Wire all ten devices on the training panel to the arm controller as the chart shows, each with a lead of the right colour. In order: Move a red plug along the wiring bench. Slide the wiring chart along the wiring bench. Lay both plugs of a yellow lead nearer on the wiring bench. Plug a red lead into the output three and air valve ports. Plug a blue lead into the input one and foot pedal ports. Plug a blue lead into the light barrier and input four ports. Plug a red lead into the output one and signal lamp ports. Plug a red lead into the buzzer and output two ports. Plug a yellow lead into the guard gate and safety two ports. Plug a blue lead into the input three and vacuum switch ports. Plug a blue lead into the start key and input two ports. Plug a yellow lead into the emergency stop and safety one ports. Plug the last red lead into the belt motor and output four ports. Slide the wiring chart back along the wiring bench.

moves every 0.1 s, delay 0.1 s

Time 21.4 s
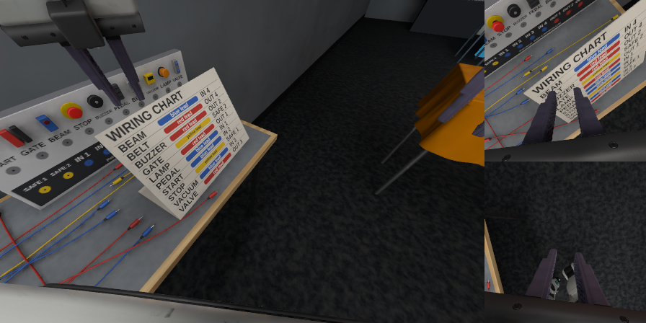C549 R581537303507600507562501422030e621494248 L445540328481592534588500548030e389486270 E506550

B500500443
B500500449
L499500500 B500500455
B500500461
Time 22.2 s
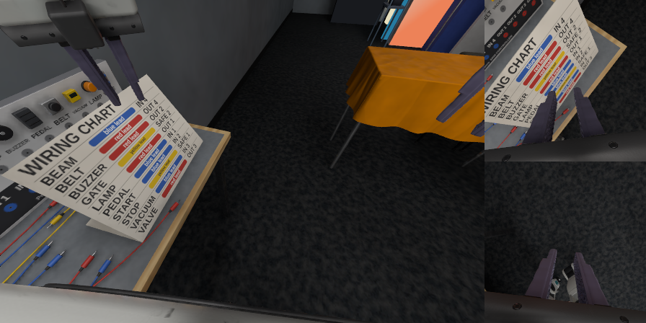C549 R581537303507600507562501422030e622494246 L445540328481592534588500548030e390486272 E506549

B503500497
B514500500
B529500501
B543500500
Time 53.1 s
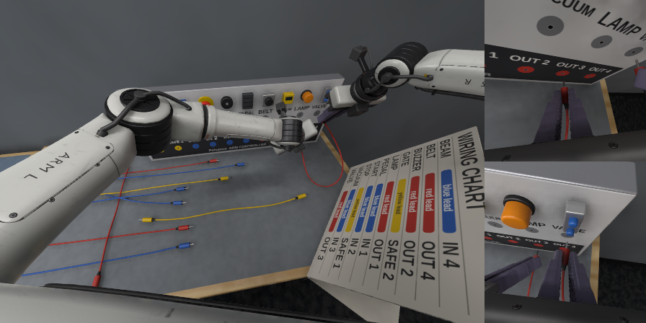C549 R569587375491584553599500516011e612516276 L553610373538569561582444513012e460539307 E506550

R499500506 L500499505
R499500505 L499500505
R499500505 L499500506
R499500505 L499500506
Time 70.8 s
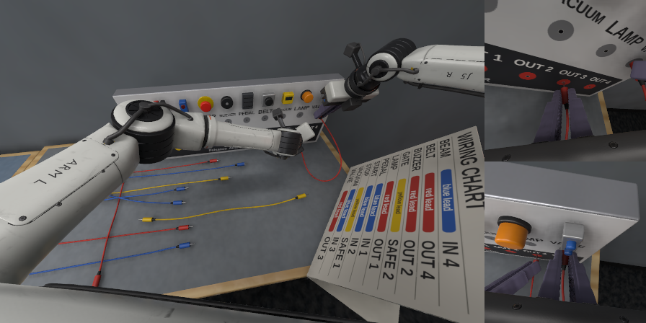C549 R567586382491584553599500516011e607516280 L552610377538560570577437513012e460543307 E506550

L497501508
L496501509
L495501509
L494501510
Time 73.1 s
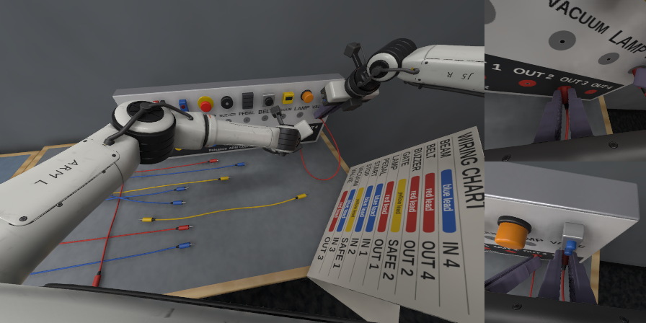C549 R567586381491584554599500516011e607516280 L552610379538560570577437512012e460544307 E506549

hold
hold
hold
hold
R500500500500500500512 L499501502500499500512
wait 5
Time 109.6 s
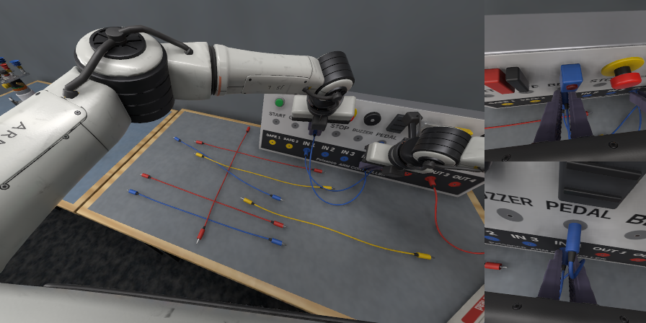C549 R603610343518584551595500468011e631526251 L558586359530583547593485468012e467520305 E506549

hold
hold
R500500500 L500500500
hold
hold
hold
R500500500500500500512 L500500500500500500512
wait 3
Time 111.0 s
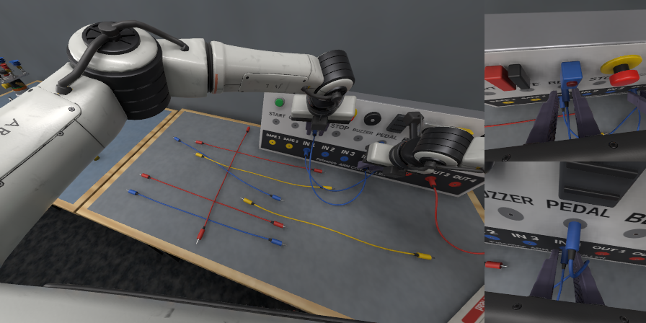C549 R602608341518584551595500468024e632526248 L555583355529583548594485469024e462515305 E506550

R490481479 L464491466500494502500
R489482477 L458496468500493502500
R487484477500501500500 L454497472500492503500
R485484477 L450499481500492503500
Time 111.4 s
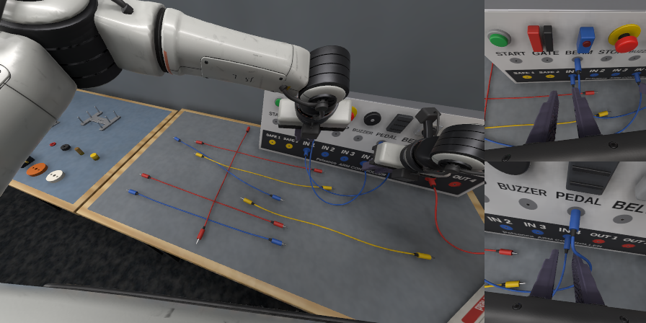C549 R599601333518584551595500468023e634526242 L542579343524583551596487475024e452508306 E506550

R484484478 L446501489500492503500
R481484481 L444502495500492503500
R478485486 L444502499499492503500
R474487493 L445502500499493503500
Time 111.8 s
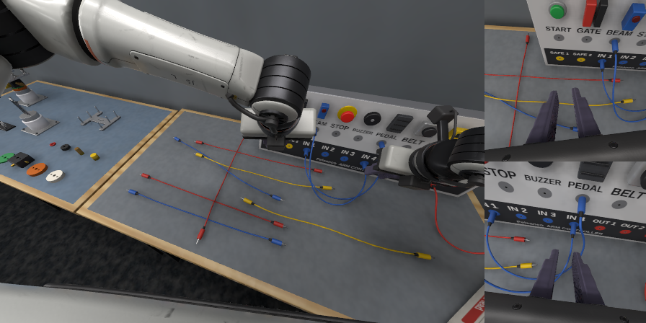C549 R591594323518584552594500467023e634525239 L519579337515583554599490486024e436503305 E506550

R471489499e489483527 L444502500500493504500
R470491504500501500500 L444502500500492504500
R470491507 L444502500500492503500e462497487
R471492508 L445503500499492503500e461498485
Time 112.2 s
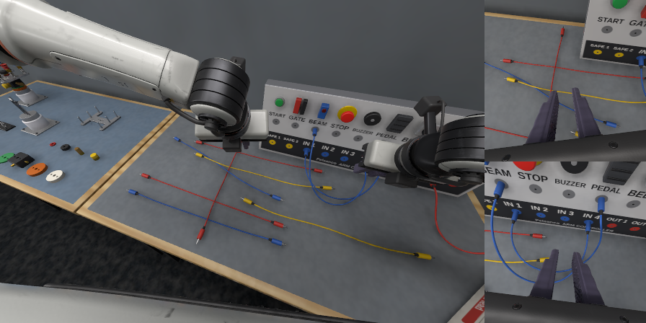C549 R579588322519584552594500466023e630519249 L495579337506583555600494497024e419502302 E506550

R471491508 L445502500499492503500e462501483
R473489507 L446501500500492503500
R475488504 L450501499500493503500
R481489502 L461501499500495502500
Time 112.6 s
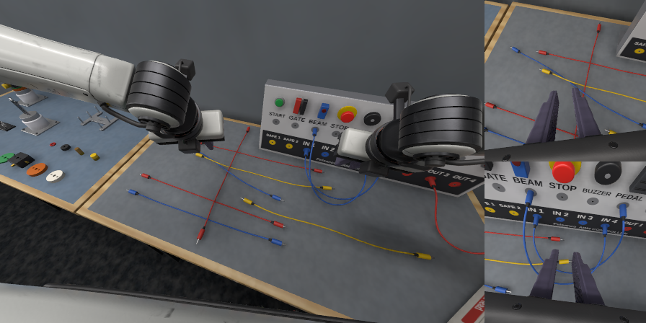C549 R567584325519584551594500466023e622513262 L471580337497583555600498509024e401503294 E506550

R487492501 L473501500500496502500
R494495500 L487501500
L497500500
R500500500
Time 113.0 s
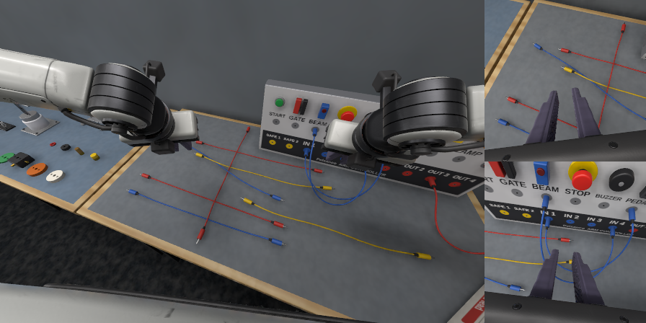C549 R561581326519584551594500466023e618510267 L459581337492583555599500514024e392505289 E506549

hold
B500500502
B500500511
B500500524
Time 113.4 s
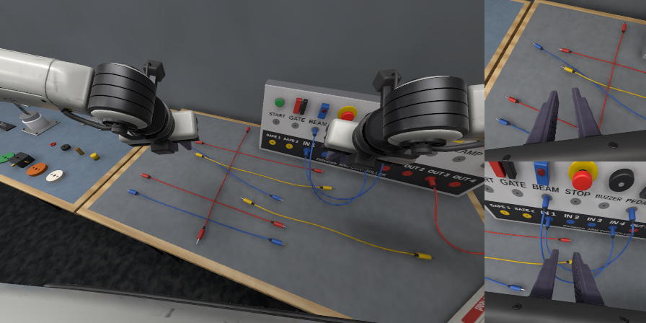C549 R561581326519584551594500466023e618510267 L459580337492583555599500514024e392505289 E506550

R499500500 L499500500 B500500531
B500500525
hold
B500500502
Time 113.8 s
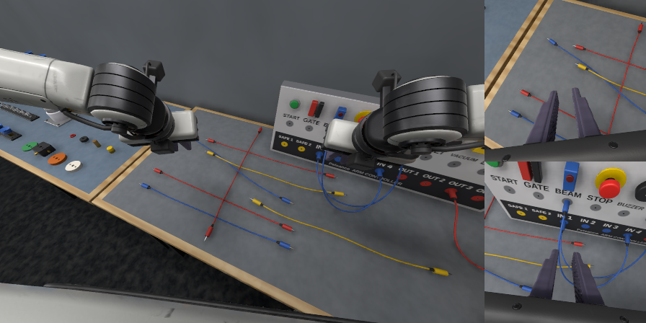C549 R561581326519584551594500466023e618510267 L459580337492583555599500514024e393505289 E506550

L501500500 B500500501
B500500504
R500500500 B500500506
B500500507
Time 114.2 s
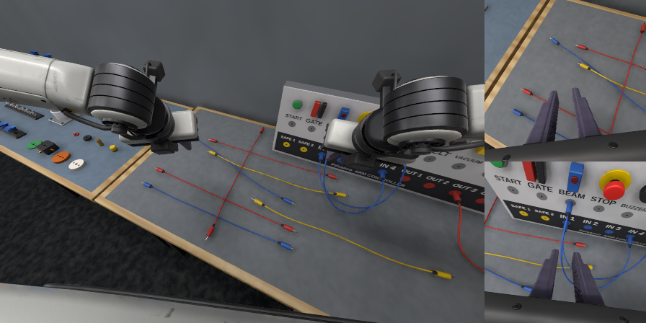C549 R561581326519584551594500466023e618510267 L459580337492583555599500514024e392505289 E506549

B500500508
B500500510
B500500511
B500500512
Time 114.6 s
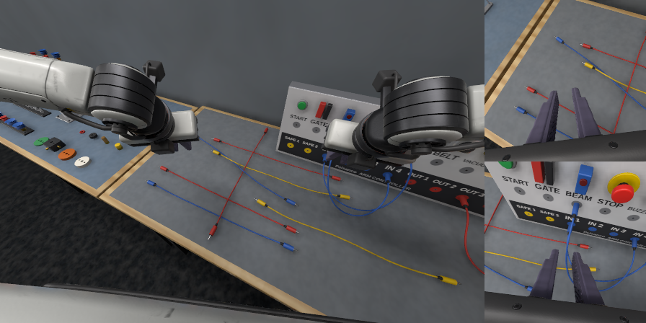C549 R561581326519584551594500466023e618510267 L459580337492583555599500514024e392505289 E506549

B500500513
B500500515
B500500515
B500500516
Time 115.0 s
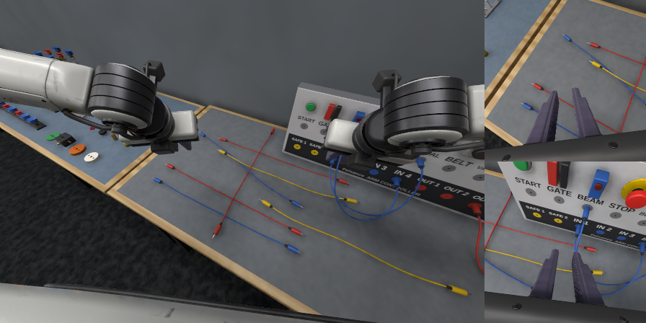C549 R561581326519584551594500466023e618510267 L459580337492583555599500514024e392505289 E506549

B500500516
B500500517
B500500517
B500500518
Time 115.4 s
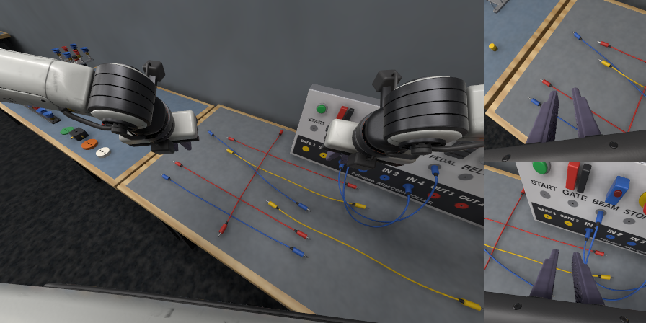C549 R561581326519584551594500466023e618510267 L459580337492583555599500514024e392505289 E506550

B500500518
B500500518
B500500517
B500500517
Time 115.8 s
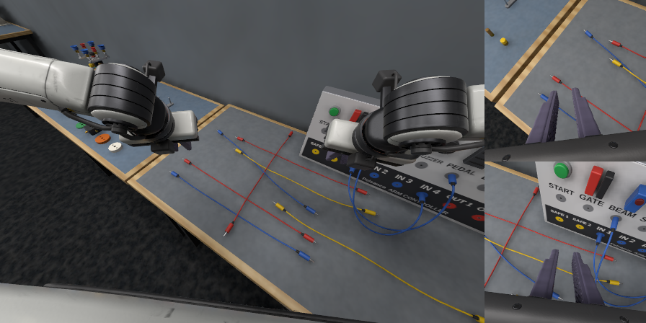C549 R561581326519584551594500466023e618510267 L459580337492583555599500514024e392505289 E506550

B500500516
B500500516
B500500515
B500500514
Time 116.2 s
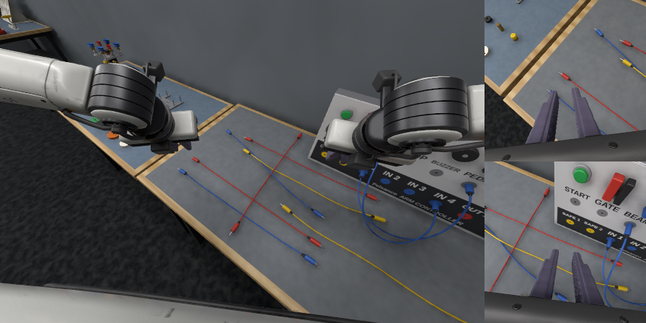C549 R561581326519584551594500466023e618510267 L459580337492583555599500514024e392505289 E506550

B500500513
B500500513
B500500512
B500500510
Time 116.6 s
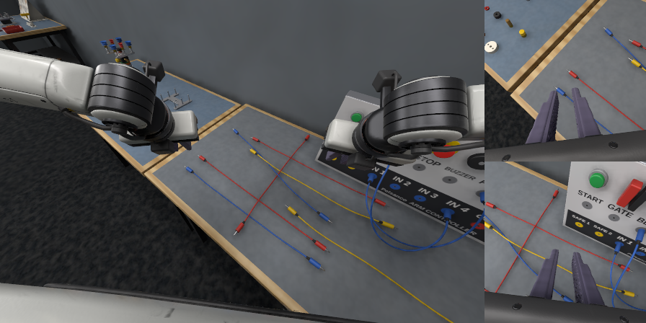C549 R561581326519584551594500466023e618510267 L459580337492583555599500514024e392505289 E506550

B500500508
B500500507
B500500506
B500500505
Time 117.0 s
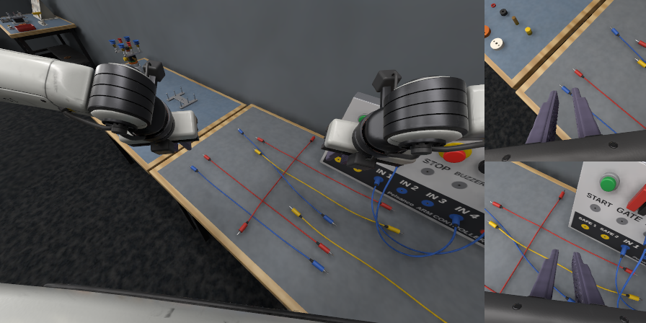C549 R561581326519584551594500466023e618510267 L459580337492583555599500514024e392505289 E506550

hold
B500500501
hold
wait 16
R501500506500502500500 L503502498500496500500
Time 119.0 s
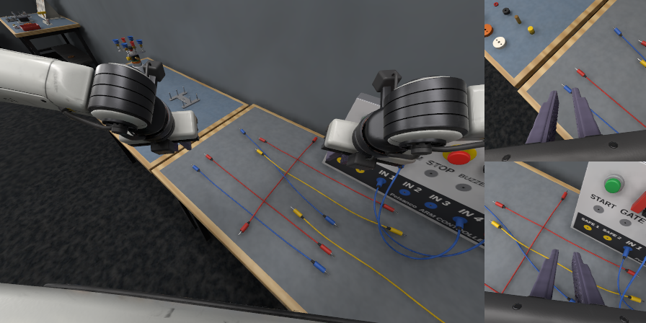C549 R561581326519584551594500466023e618510267 L459580337492583555599500514024e392505289 E506550

R503500513500504500500 L506504495500491500500
R505500519500505500500 L509506492500487500500
R506500522500506500500 L511507490500484500500
R506500524500507500500 L512508489500482500500
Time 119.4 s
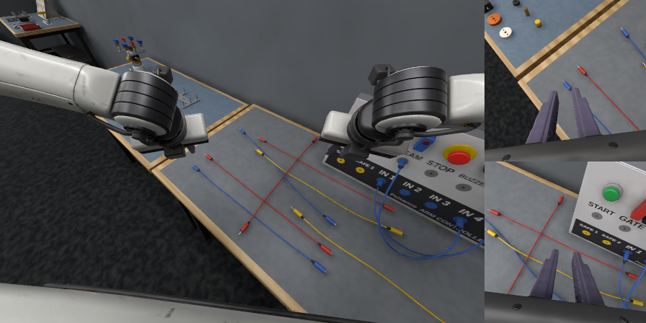C549 R562581332522584550592500460023e616510269 L462582334484583553596500529024e399504293 E506550

R506499526500507500500 L512508488500481500500
R506499527501507500500 L512508489500481500500
R506499526501507500500 L512508489500481500500
R506500526500507500500 L512508489500482500500
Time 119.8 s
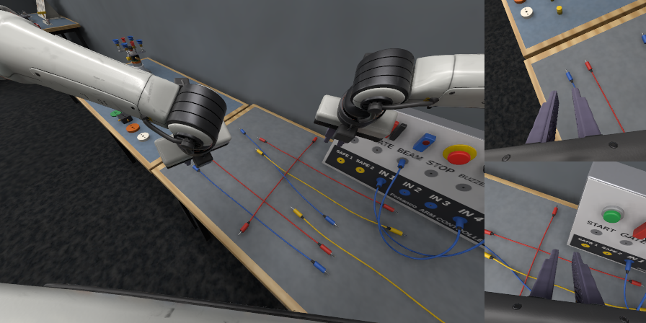C549 R565581343527584547587500450023e611511274 L467586329469583546584500555024e415504301 E506550

R506499526500507500500 L512508489499482500500
R506499526501507500500 L512508489499481500500
R507500526501506500500 L512509489500481499500e527506506
R507500526501505500500 L512508489501482499500e526505504
